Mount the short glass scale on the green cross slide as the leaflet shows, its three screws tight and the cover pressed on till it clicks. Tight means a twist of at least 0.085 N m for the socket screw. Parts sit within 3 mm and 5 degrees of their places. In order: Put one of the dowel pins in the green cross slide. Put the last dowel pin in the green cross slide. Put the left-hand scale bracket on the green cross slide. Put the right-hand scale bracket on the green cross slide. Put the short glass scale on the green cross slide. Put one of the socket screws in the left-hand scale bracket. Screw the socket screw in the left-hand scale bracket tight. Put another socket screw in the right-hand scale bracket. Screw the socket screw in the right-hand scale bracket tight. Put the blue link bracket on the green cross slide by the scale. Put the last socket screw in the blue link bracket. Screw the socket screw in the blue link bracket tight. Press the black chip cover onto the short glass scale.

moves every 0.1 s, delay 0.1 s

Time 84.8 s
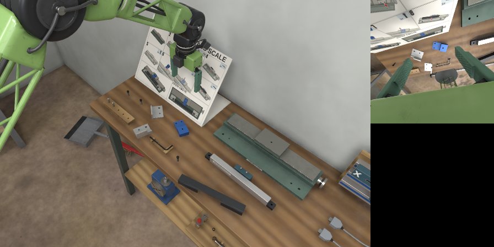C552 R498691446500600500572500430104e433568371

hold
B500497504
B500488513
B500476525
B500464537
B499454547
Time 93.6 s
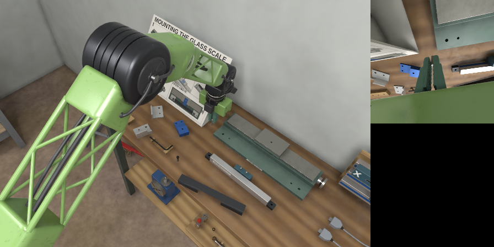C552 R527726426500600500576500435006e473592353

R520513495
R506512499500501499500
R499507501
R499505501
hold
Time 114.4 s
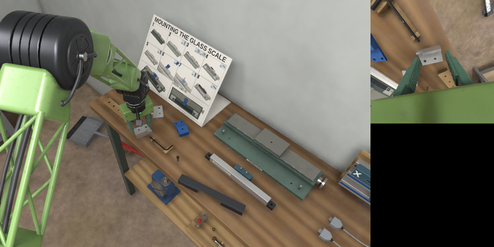C552 R454734424500600500411500454058e438582351

R501511499
R500509499
R500507500
hold
R500501501
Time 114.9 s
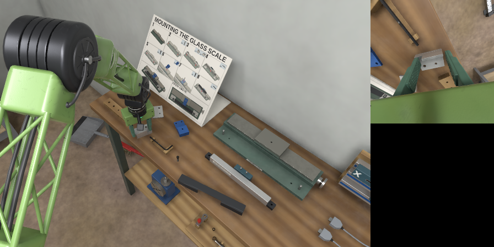C552 R454739424500600500411500454058e439586354

R500500500500500500460
R500500500500500500460
R500500500500500500460
R500500500500500500460
R500500500500500500490
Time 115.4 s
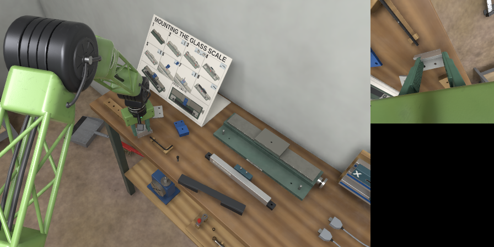C552 R454739424500600500411500454043e439586354

R500500500500500500490
R500499500500500500490
R500493500
R500486500
R500479499
R500475499
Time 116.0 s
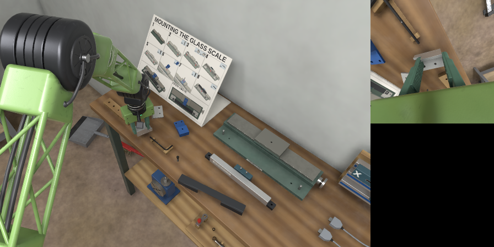C552 R454735424500600500411500454043e438584353

R500476500
R500482500
R500491500
hold
hold
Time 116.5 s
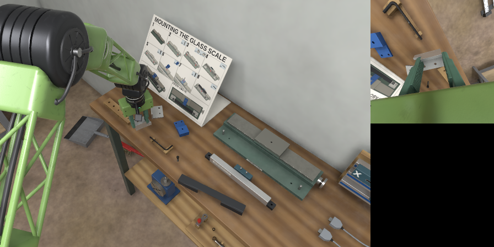C552 R454726423500600500411500454043e438577348

hold
R508500500500499500500
R517499500500495500500
R529499499500483500500
R539499498500472500500
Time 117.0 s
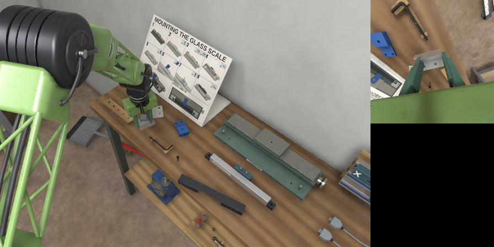C552 R459726424500600500415500448043e440578348

R547499498500468500500
R551499499500468500500
R552499499500469500500
R553499499500470500500
R553499498500469499500
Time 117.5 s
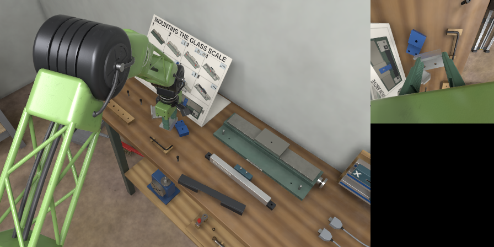C552 R486725423499600500459499409043e456581346

R552500498501469499500
R551500498501469500500
R552499499500469500500
R552497499500469499500
R552498499500469499500
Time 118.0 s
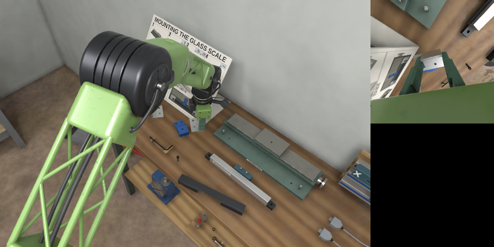C552 R515725423500600500517500401043e473588343

R552499498500469500500
R551500498500469500500
R543501498500473499500
R533502499500479499500
R519505499500488500500
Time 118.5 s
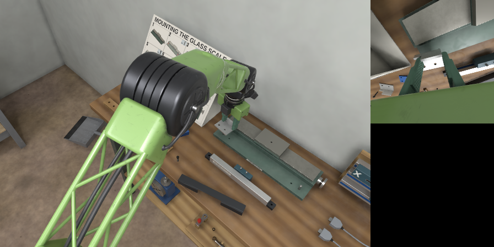C552 R541725422500600500566500425043e488597340

R508509499
R501507500
R500503499
hold
hold
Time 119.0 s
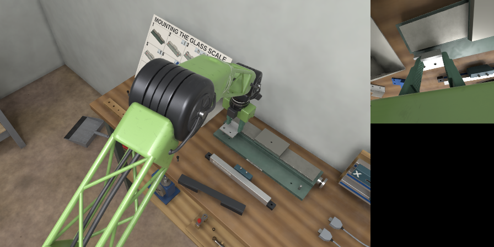C552 R545728422500600500571500430043e492601341

R500500500
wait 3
R500501500
R500503500
R500503500
R500502500
hold
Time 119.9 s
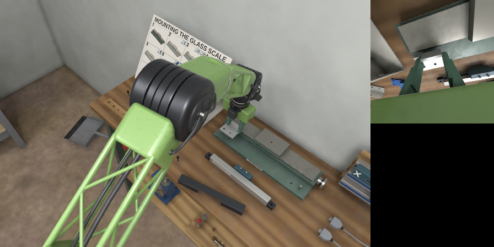C552 R545729422500600500571500430043e492602341

hold
hold
R500502500
R500504500
R500505500
R500504500
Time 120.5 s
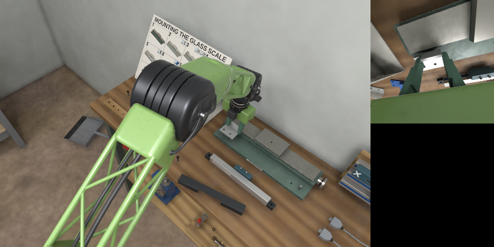C552 R545730422500600500571500430043e492602341

hold
hold
R500500499
hold
R500500500
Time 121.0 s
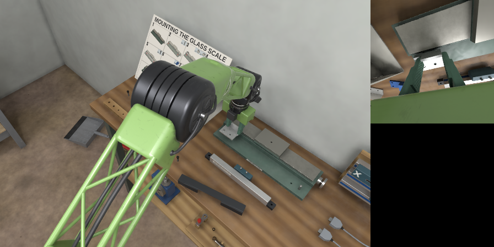C552 R545731421500600500571500430043e492603341

hold
R499501500
R499503499
R500506500
R500509501
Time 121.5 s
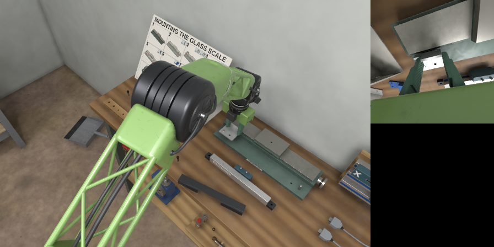C552 R545732421500600500571500430043e493604342

R500510501
R500508500
R501505500
hold
R500501500
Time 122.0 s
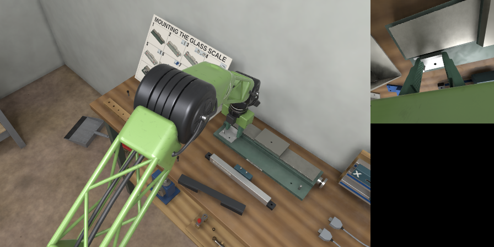C552 R545736421500600500571500430043e493606343

hold
hold
R500501500500500500514
R500501500500500500511
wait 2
R500495500
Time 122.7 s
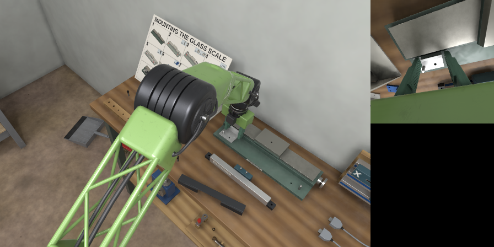C552 R545736421500600500571500430054e493606343

R500485500
R496480499500499500504
R488485499500498500500
R480494500500490500500
R473497500500476500500
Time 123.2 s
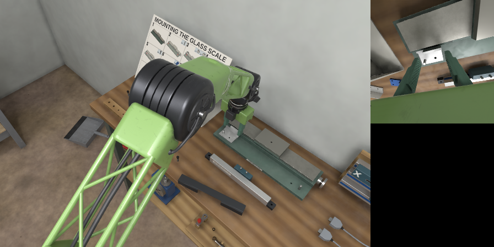C552 R543730421500600500572500431058e491601341

R467497500500466500500
R461499500500463500500
R457501502500462500500
R455500504500462500500
R455500506499463500500
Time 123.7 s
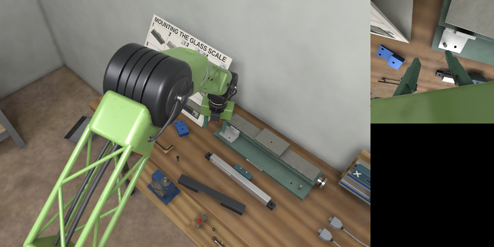C552 R524729422500600501599500484058e480593343

R454501509499463500500
R454500512500463500500
R455500513500463500500
R457501515500463500500
R458502517500463500500
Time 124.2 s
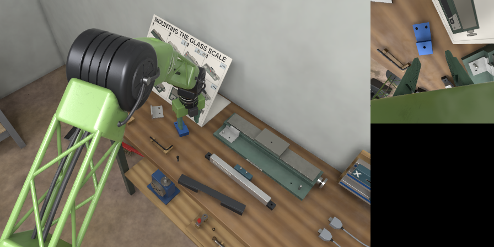C552 R498729427501600500585499552058e465589347

R460501519500463500500
R463500522500464500500
R465500527500465500500
R466500531500464500500
R470502530500465500500
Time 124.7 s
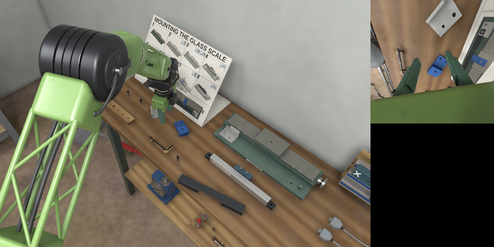C552 R477729438501600500531499595058e451591354

R475503527500470500500
R484504519500479500500
R491508510500490501500
R497509503501497501500
hold
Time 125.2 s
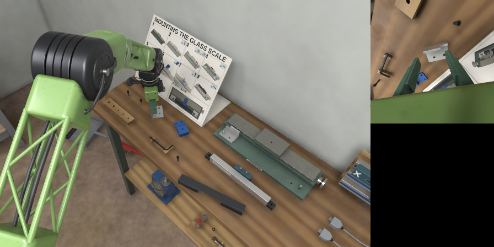C552 R465732450500600500485500599058e443599360

R500501499
hold
hold
R500499500
hold
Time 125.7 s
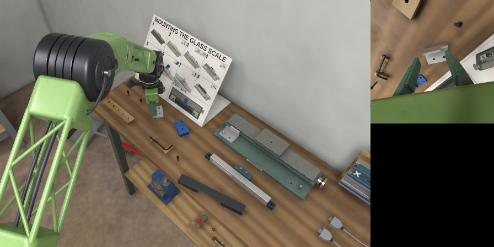C552 R465733450500600501485499599058e443600361

hold
R500505500
R501510499
R501512500
R500510500
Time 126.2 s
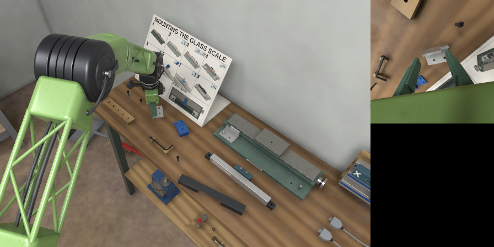C552 R465735450500600501485499599058e444601361

R500508501
R500507501
hold
hold
R500500499500500500460
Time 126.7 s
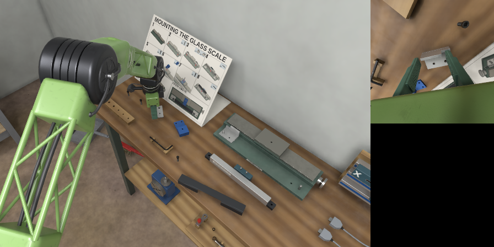C552 R465739450500600501485499599058e444603362

R500500500500500500460
R500500500500500500460
R500500500500500500460
R500500500499500500490
R500500500499500500490
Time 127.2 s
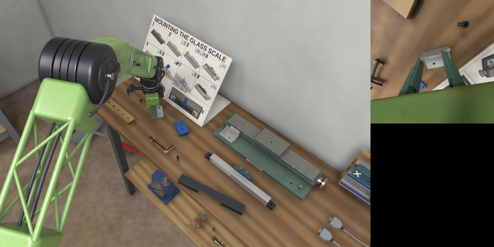C552 R465739450500600501485499599043e444603362

R500499500500500500490
R500494500
R500487500
R500480500
R500476501
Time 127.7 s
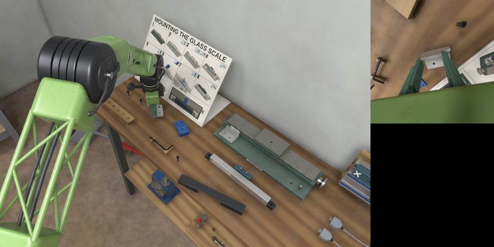C552 R465736450500600500485500599043e444602362

R500478501
R500483500
R500491500
hold
hold
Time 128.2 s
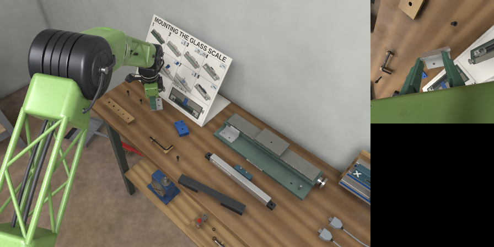C552 R465727450500600500485500599043e443596359

hold
R505493498500504500500
R511487494500509500500
R523486486500516500500
R534490478500523500500
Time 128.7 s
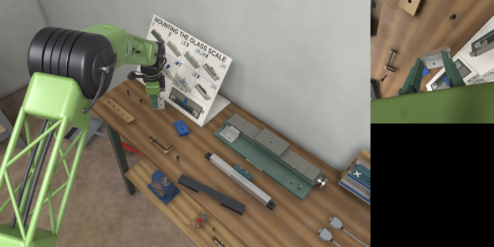C552 R468723449500600500494500600043e444594358

R542496474500525500500
R545498473500525500500
R545499473500525500500
R545499472500524500500
R546499471499524500500
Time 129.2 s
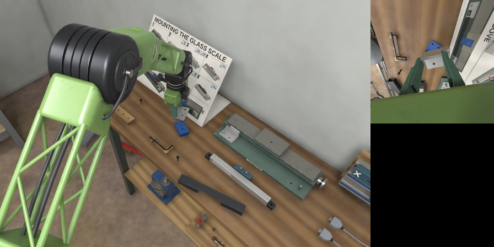C552 R492721435500600501541499591043e458588349

R547500471499524500500
R547500471500524499500
R546500472500524499500
R545500472500523500500
R545500472500523500500
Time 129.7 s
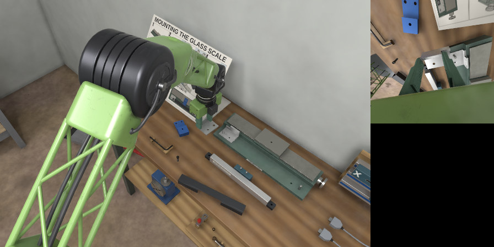C552 R520721418500600500580500560043e477585339

R546499472500524500500
R547499472500524500500
R548500472500524500500
R547500471500524500500
R546500471500524500500
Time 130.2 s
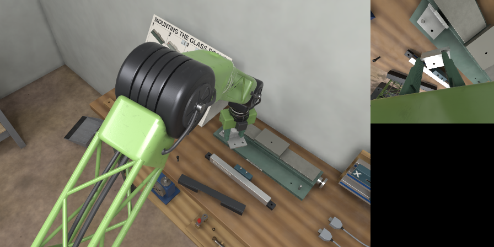C552 R544721404500600500597500523043e490585331

R546500471499524500500
R546500472499523499500
R546500473500523499500
R545500472500524500500
R545499472500524500500
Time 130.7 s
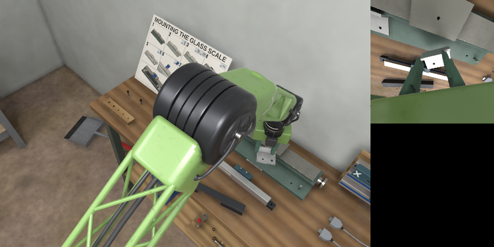C552 R569721388500600500597500477043e505588321

R546501472500526500500
R546502473500527499500
R540506477500523499500
R530509483500517500500
R516512490500510500500
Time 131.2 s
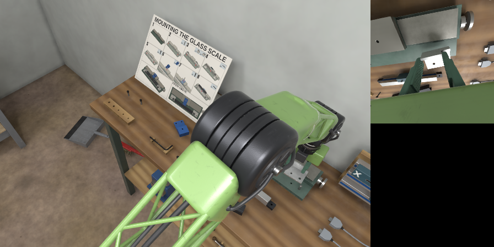C552 R593723374500600500577500436043e520594311

R505511497
R499507500500501499500
R500505501
hold
hold
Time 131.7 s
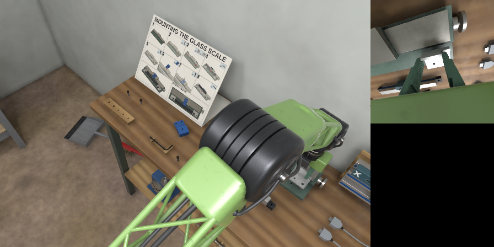C552 R596727373501600500573499431043e523598311

hold
R499502500
R500503501
R500503501
R500502500
hold
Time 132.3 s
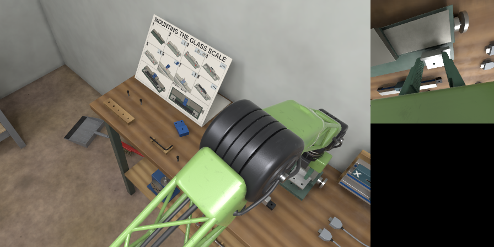C552 R595728373501600500573499431043e523598311

hold
hold
R500502500
R500504500
R500505500
R500504500
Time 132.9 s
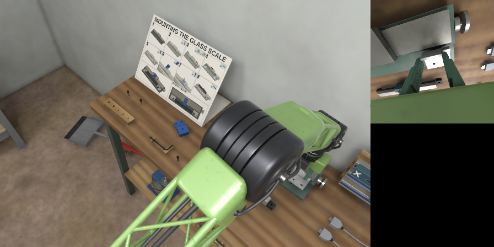C552 R595730373501600500573499431043e524599312

R500503500
hold
hold
hold
R500502500
R500504499
